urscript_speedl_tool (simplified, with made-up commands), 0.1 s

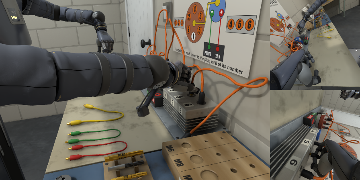R 172 213 516, 87 45 19, -21 0 98, 2, tips 17 35 106, 18 58 108, 6 45 63, -10 43 56, -22 42 51. L -185 180 946, -15 98 -9, -53 0 85, 15, tips 17 -26 106, 17 -69 107, 6 -43 74, -10 -40 66, -21 -39 60. Base. Camera 321, -2 37 93, 100 6 0

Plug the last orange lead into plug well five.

right: speedl(in_tool([0.009, -0.012, 0.011, 0.00, 0.00, 0.00]), a=5)
right: rq_move(255)
right: set_thumb([0.000, 0.000, 0.000])
right: set_index([0.000, 0.000, 0.000])
right: set_middle([0.000, 0.000, 0.000])
right: set_ring([0.000, 0.000, 0.000])
right: set_little([0.000, 0.000, 0.000])
left: speedl(in_tool([0.000, 0.000, 0.000, 0.00, 0.00, 0.00]), a=5)
left: rq_move(215)
left: set_thumb([0.000, 0.000, 0.000])
left: set_index([0.000, 0.000, 0.000])
left: set_middle([0.000, 0.000, 0.000])
left: set_ring([0.000, 0.000, 0.000])
left: set_little([0.000, 0.000, 0.000])
set_base([0.000, 0.000, 0.00])
